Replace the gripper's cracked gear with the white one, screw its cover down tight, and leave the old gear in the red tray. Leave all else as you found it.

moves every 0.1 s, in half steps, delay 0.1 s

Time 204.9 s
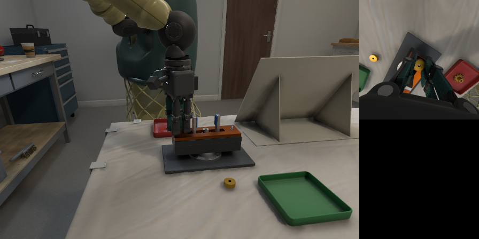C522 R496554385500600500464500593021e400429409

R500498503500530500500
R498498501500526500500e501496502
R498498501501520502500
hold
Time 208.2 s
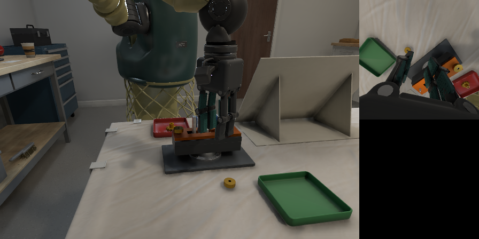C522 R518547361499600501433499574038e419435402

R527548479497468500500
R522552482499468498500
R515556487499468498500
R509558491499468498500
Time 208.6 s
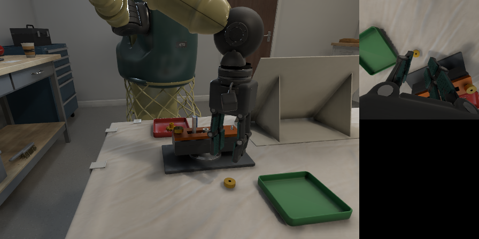C522 R524557356500600501416499555038e427443398

R503558498499472498500e509538489
R503556500500478500500e508538490
R500544500498486501500e507530493
R500528500e505516497
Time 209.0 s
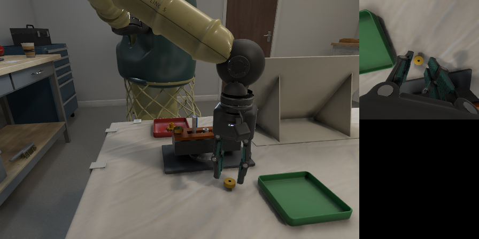C522 R526570355500600501407500536038e431452396

R501514502499500498500
R503508500
hold
hold
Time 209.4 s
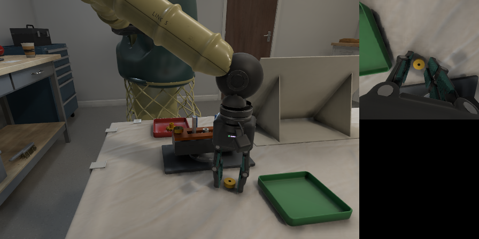C522 R526575355500600500406500534038e431454395

hold
hold
hold
R500500500500500500475
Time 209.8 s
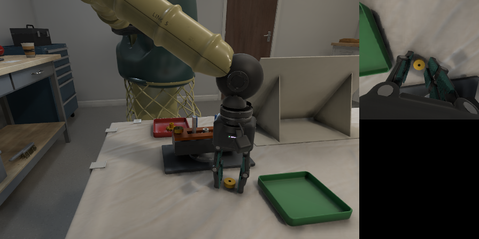C522 R526575355500600500406500534038e431454395

hold
hold
hold
hold
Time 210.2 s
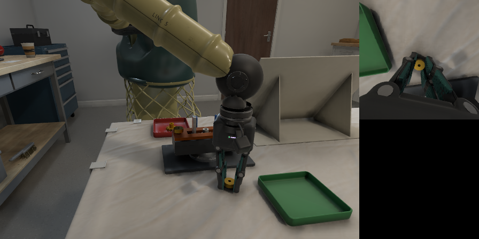C522 R526575355500600500406500534021e431454395

hold
R501490502500500500490
R501478502500498500500
R501458502500486500500
R502444503500472500500
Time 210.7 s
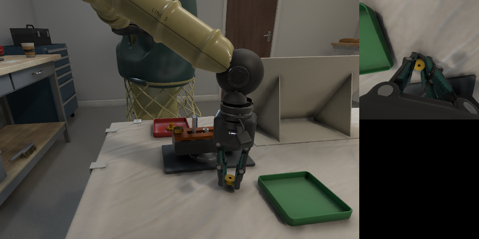C522 R526572355500600500405500532021e431453395

R503440505500464500500
R504442509501462502500e482484505
R505446514501464502500
R505448518500464500500
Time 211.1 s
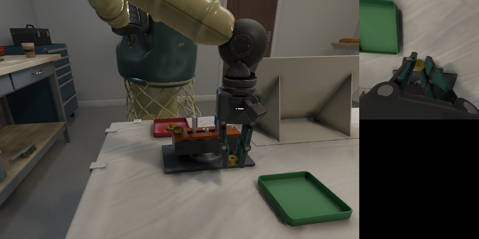C522 R527557357500600500400500502021e426447397

R509450528500462500500
R512454535500462500500
R515460539500462500500
R513468542501464502500e495490503
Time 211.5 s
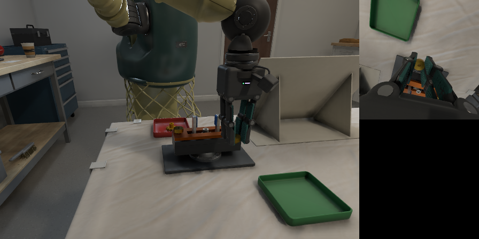C522 R529548363500600499403500477021e424443399

R512478545501464502500e494496502
R512488545500462500500
R514490551502462499500
R513492557503462500500
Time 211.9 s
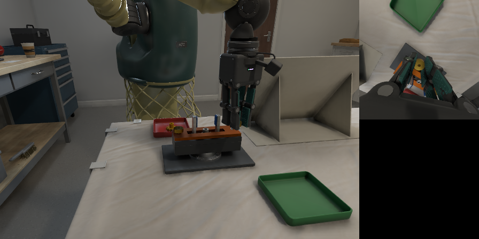C522 R531544373500600500414500450021e423441399

R511494558500464500500
R511496554500464500500e500500500
R507498544500462500500e499506498
R502504535500462500500e499508498
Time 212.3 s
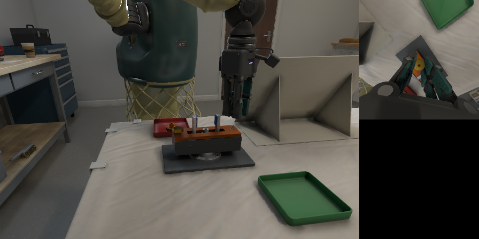C522 R534543385500600500432500427021e423439400

R503518525503464500500
R503528518503466500500
R501526509500478500500
R501516504
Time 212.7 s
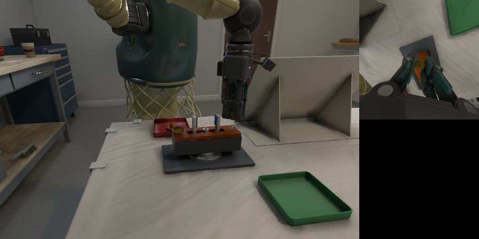C522 R534547390500600500453500412021e424442399

R501508502
R501506502
R500504500
hold
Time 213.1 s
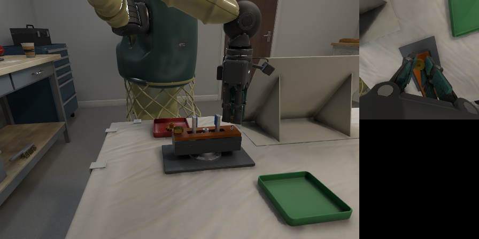C522 R534550390500600500454500411021e425443399

hold
hold
R500502500
hold
R500504500
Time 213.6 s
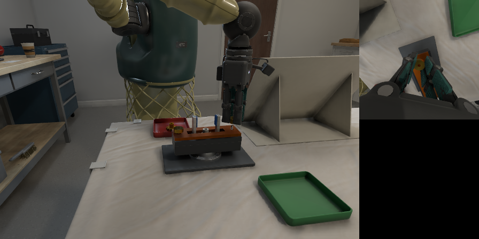C522 R534550390500600500454500411021e425443399

R502504499
R502504499
R500502500
R498504501
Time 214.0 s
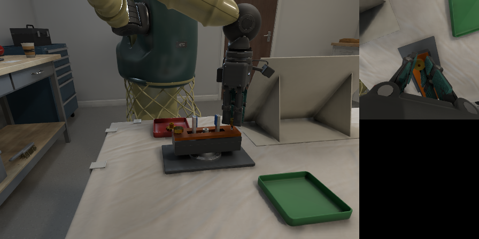C522 R534551389500600500454500411021e425443398

R500506500
R500506500
R500504500
R500506500
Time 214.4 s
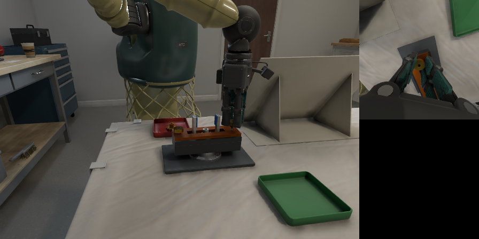C522 R534552389500600500454500411021e425444398

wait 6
R500498500
hold
hold
R500500500
R500502500
R500506500
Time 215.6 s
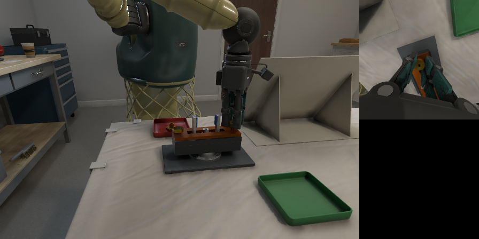C522 R534553389500600500454500411021e425444398

R500506500500504500500
R500502500500520500500e499504498
R500502500500540500500
R500502500500562500500
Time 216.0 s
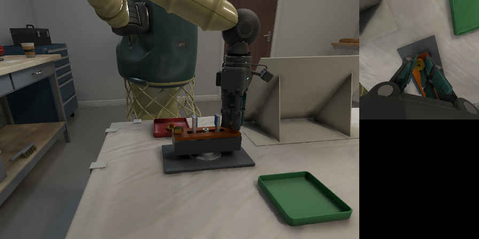C522 R534553390500600500445500417021e425444398

R500502500500582500500e508486504
R500502500500590500500
R500502500500590500500e510488503
R500502500500590500500
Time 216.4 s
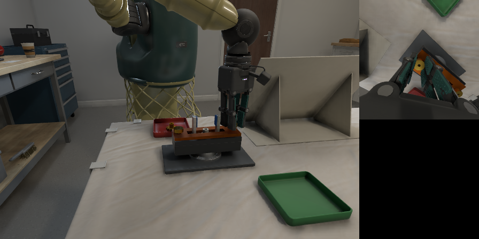C522 R534553390500600500407500464021e427441399

R500502500500590500500e513482505
R500502500500590500500
R500504500500590500500e512480506
R500504500500590500500
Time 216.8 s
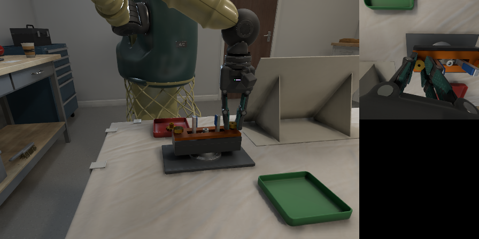C522 R534553390500600500403500523021e429437400

R500504500500590500500e516478509
R500504500501590502500
R500504500500590500500e519478509
R500504500500590500500
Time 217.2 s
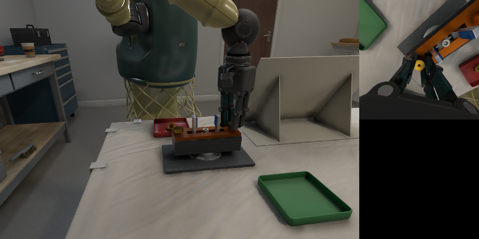C522 R534553390500600500447500585021e433431403

R500504500501590502500e521476510
R500504500500590503500
R500504500500590500500e526472513
R500504500500590500500
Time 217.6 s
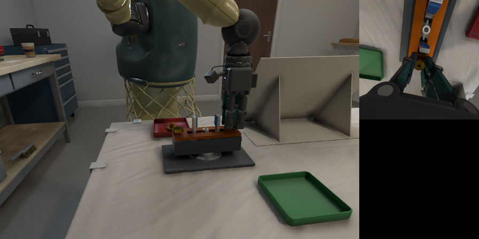C522 R534553390500600500505500600021e437426405

R500504500501590502500e530470515
R500504500501592502500
R500504500500590500500e535470519
R500504500498590501500
